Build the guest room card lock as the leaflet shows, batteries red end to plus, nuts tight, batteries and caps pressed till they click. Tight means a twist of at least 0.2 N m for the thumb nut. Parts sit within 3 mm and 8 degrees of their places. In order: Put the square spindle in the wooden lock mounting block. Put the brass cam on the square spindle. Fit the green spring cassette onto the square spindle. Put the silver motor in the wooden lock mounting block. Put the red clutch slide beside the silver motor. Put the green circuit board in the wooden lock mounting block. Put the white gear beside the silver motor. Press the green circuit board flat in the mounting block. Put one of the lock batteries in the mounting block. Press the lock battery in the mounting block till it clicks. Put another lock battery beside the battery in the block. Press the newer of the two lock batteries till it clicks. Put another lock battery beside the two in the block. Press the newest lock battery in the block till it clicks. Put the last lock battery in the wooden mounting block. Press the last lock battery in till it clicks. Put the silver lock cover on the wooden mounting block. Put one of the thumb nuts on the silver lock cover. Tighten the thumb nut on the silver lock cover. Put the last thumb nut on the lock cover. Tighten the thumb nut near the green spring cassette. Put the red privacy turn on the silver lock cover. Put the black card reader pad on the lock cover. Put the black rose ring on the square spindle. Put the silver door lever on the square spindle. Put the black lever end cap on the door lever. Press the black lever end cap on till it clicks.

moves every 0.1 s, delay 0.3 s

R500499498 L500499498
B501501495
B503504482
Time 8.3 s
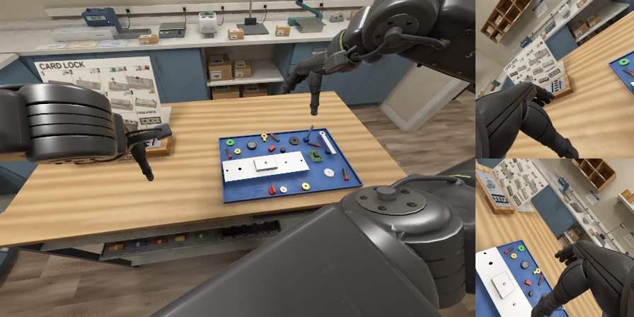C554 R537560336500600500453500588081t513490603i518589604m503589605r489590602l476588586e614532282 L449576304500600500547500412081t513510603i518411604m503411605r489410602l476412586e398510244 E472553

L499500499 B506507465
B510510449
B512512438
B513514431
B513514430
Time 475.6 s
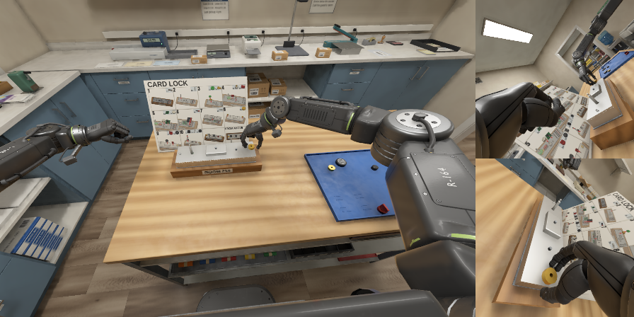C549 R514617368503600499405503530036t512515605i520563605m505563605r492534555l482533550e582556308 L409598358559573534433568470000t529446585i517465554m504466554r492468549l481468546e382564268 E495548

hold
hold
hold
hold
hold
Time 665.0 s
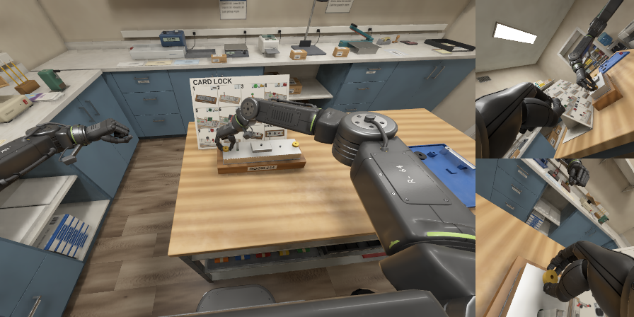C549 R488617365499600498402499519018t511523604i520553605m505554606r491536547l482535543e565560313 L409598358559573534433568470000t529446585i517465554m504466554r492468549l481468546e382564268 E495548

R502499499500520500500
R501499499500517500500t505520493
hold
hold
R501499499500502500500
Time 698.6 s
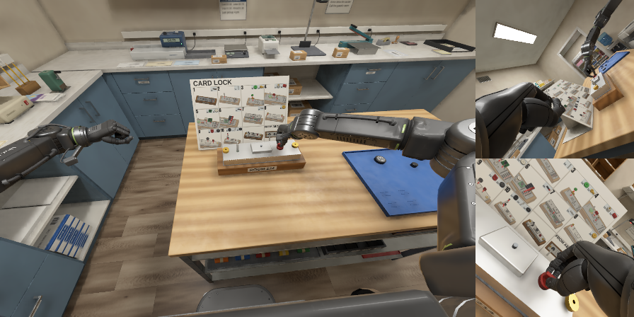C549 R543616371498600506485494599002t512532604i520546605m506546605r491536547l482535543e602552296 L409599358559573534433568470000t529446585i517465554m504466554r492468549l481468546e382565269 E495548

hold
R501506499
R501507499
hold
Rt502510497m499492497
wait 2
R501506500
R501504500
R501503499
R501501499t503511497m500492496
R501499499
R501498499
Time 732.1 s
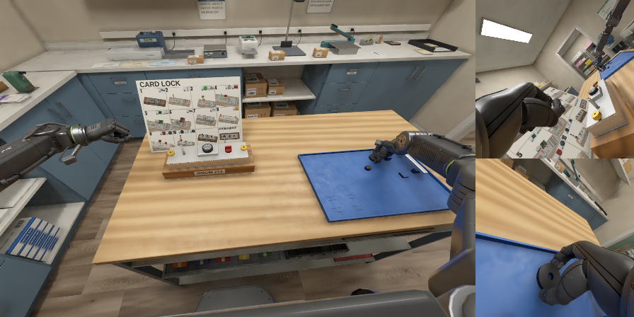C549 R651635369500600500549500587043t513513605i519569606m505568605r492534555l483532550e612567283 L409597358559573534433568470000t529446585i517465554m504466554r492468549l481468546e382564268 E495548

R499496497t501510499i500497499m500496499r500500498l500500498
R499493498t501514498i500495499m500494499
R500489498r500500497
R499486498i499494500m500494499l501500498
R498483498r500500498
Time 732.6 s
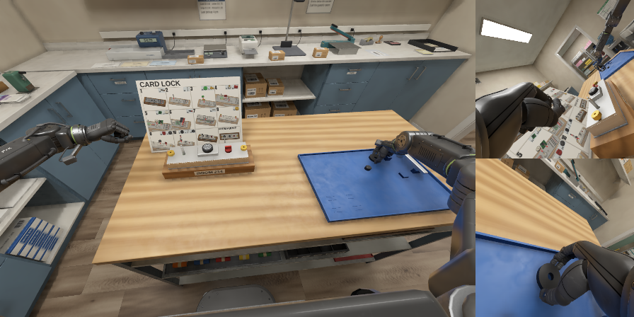C549 R651635369500600500549500587041t513513604i520567605m505567605r492534555l482532550e612566283 L409597358559573534433568470000t529446585i517465554m504466554r492468549l481468546e382564268 E495548

R496481498i499493500r500500498l501500498
R496481498r500500498l500500498
R496484497
R497488498i500494499r500500498l500500498
R498492498
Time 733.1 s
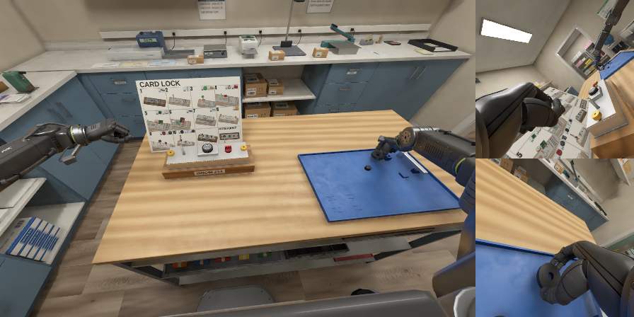C549 R650630369500600500549500587040t513515604i520567605m505566605r492534551l483532547e614563281 L409597358559573534433568470000t529446585i517465554m504466554r492468549l481468546e382564268 E495548

R499494499
R499496499r499501499l500501499
hold
hold
hold
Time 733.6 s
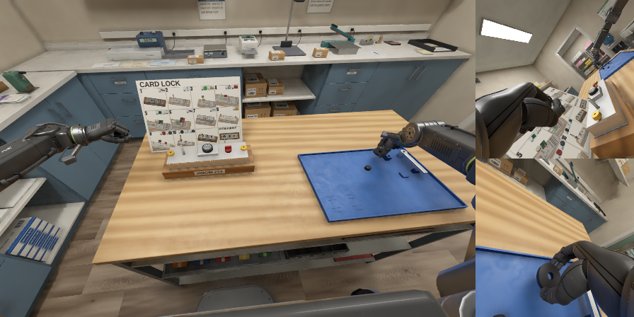C549 R650626369500600500549500587040t513514604i520567605m505566605r492534549l483532544e616561279 L409597358559573534433568470000t529446585i517465554m504466554r492468549l481468546e382564268 E495548

R481494497500498500500r500501499l500501500
R463490495500495500500e510487486
R447485495500493500500e511485483
R442483495500492500500e509487486
R440484495500492501500e506491490
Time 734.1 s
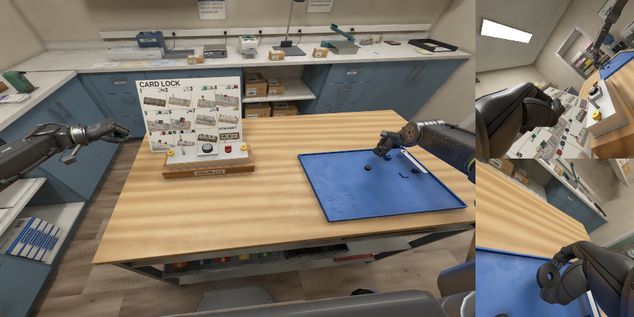C549 R647625368500600500549500587040t513514604i520567605m505566605r491535548l482534543e616561279 L409597358559573534433568470000t529446585i517465554m504466554r492468549l481468546e381564268 E495548

R440485496500492501500e504493493
R440485496500492501500e502494497
R439484495500492501500e500494500
R439483494500492501500
R439484494500492501500
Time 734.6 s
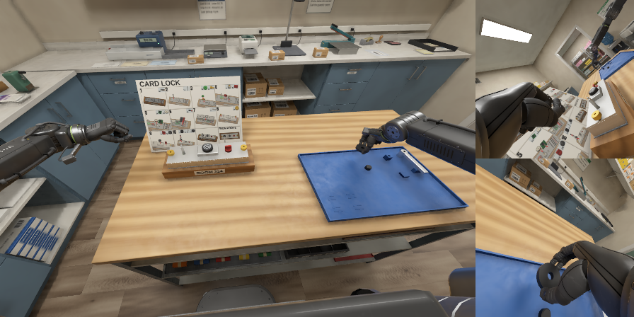C549 R624618367500600500539500592040t513514604i520567605m505566605r491535548l482534543e620555273 L409597358559573534433568470000t529446585i517465554m504466554r492468549l481468546e382564268 E495548

R436486494500490500500
R432488496500489500500
R430490497500487500500
R429491497500487501500e486494523
R429490496500487501500e484491524
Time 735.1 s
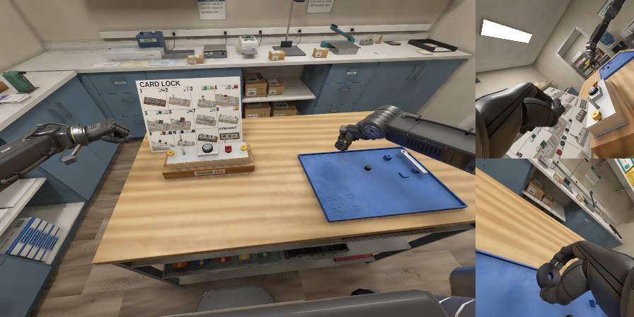C549 R599613366500600500528500596040t513514604i520567605m505566605r491535548l482534543e620554273 L409597358559573534433568470000t529446585i517465554m504466554r492468549l481468546e382564268 E495548

R428488495500487501500e482492526
R428488493500486500500e480493527
R428488493500486501500
R429490492499487501500
R428490492499487501500
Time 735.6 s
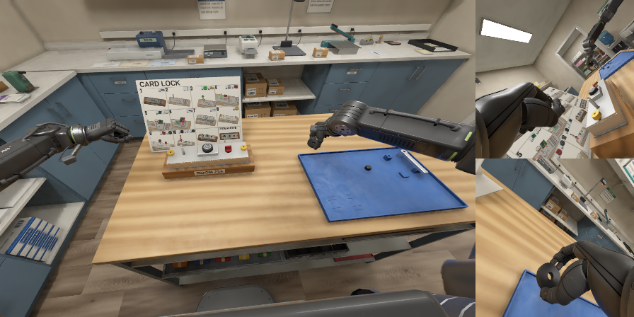C549 R571609365500600501510499599039t513514604i520567605m505566605r491535548l482534543e615551281 L409597358559573534433568470000t529446585i517465554m504466554r492468549l481468546e382564268 E495548

R428490493500487500500e467493532
R428489493500486500500t502512499r500501499l500501499e465492531
R428489493500487500500e461491531
R428489493500487501500e457493530
R428487495500487501500e455493528
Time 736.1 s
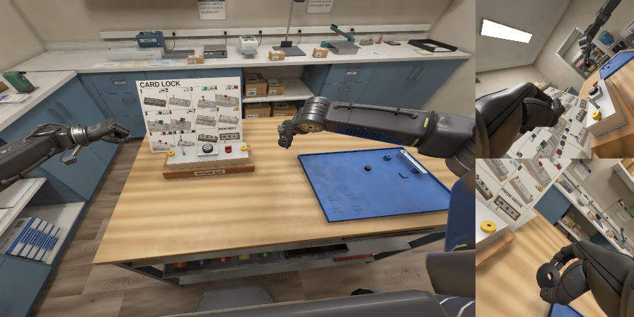C549 R541605362500600500491500600039t513514604i520567605m505566605r491536548l482534543e605550292 L409598358559573534433568470000t529446585i517465554m504466554r492468549l481468546e382565268 E495548

R431486498500487501500e453494526
R439489499501487501500t501508499i499496500m500496500e456495522
R447493498501488501500t501509498i499495499m500496499
R453498497501489500500t501510498m500495499
R455498497501490500500t500512498i499493500m500494499
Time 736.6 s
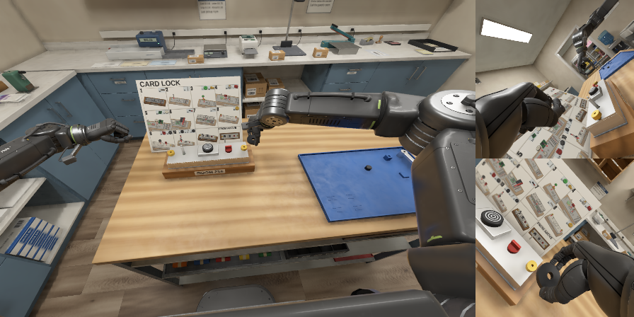C549 R512600361500600499473501596039t514515605i520567605m505566605r492536547l482535542e589546304 L409597358559573534433568470000t529446585i517465554m504466554r492468549l481468546e382564268 E495548

R455499498501490500500t500510499i499495500m500495499
R454499498501490501500t500509499m500496499
R454498498501490501500t500510498
R455497498501490501500t500511498i499494499m500495499e462501507
R456496499501490500500t500512498
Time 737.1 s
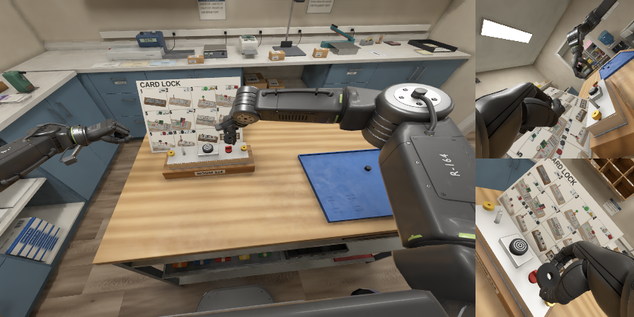C549 R492600361500600500459500591040t513514605i520567605m505566605r492536547l482535542e574546311 L409598358559573534433568470000t529446585i517465554m504466554r492468549l481468546e382565268 E495548

R456496499501490500500
R456497500501489500500
R456497500501490501500
R456497499501490501500
R457497498501490501500
